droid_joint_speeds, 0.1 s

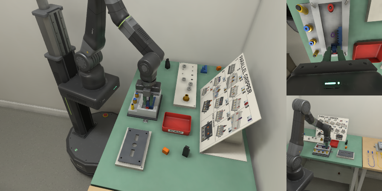R joints 4 30 98 0 52 71, 477 -95 74, 0 0 -100, 97 25 0, 19. Torso joints 430. Base. Camera 773 -735 774, -33 65 -68, 89 45 -1

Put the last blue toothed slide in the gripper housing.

[0.01, -0.12, -0.06, 0.00, 0.18, -0.01, 0.83, 0.002, 0.000, 0.000, 0.00]
